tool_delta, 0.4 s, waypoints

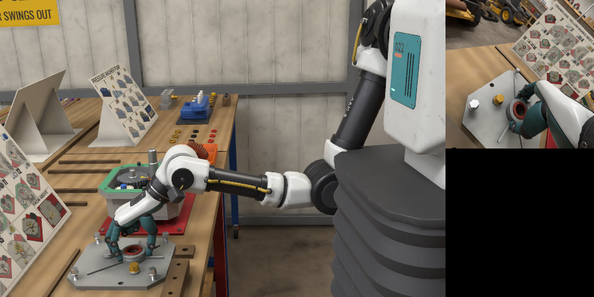R -218 535 891, -7 100 -1, -98 -8 -17, 45, tips 14 16 124, 24 75 125, 6 76 125, -10 41 57, -22 42 51. Base. Camera 1442, -1 32 95, 100 4 0

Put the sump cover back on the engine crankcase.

R501501495499498501485t505543486i497478495m499479493r499501499l500500499 B500500500
